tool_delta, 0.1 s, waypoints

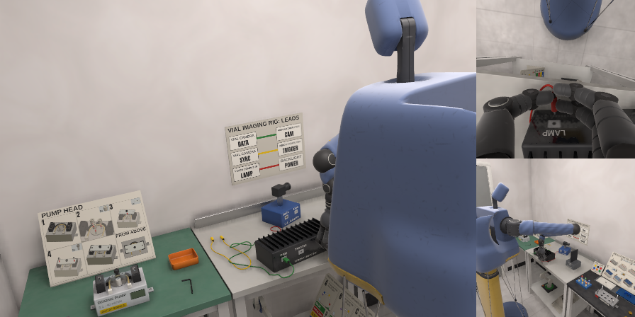R 285 818 1389, -1 100 3, -91 0 -41, 0, tips 0 -15 159, 15 5 162, -15 11 161. Base. Camera 860, -3 29 96, 99 11 0

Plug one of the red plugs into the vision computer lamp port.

R483499498500501499499t500508495i500492495m500493496 B500500499
